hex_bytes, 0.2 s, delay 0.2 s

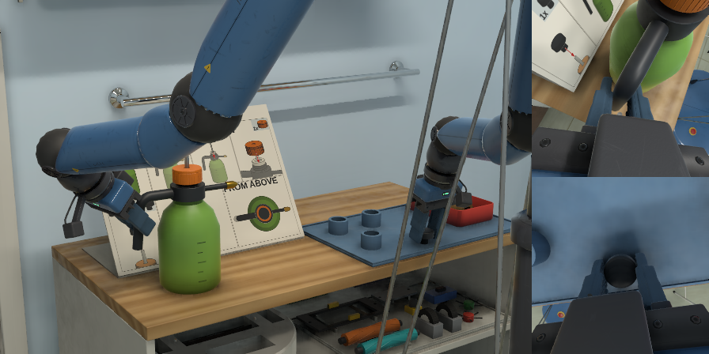R 321 565 1652, -15 96 23, 84 0 54, 36. L -221 465 1414, 45 71 55, 75 3 -66, 21. Base. Camera 594, 0 26 97, 100 1 0

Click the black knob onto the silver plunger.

820800798800800800B86800800800800800800FEE800800800
